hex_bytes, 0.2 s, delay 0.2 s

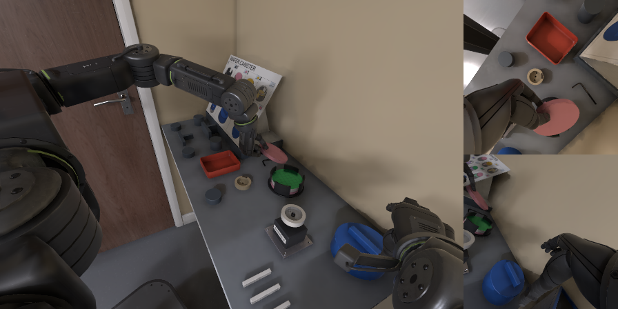R 254 311 200, 23 91 35, 50 -42 76, 81, tips 13 -10 103, 18 89 104, 3 90 105, -11 90 102, -24 88 86. L 92 364 529, 77 59 25, 56 -81 17, 2, tips 13 -29 104, 13 -48 105, 5 -38 53, -9 -36 47, -18 -35 43. Base. Camera 1352, -1 58 81, 100 1 0

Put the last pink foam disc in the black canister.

7FC7FE8008008008000008008008008008008008008008008008008008008008007BE7DE86C7FC7DB81AFF9800800800800800800800800800800800800800800800800800800
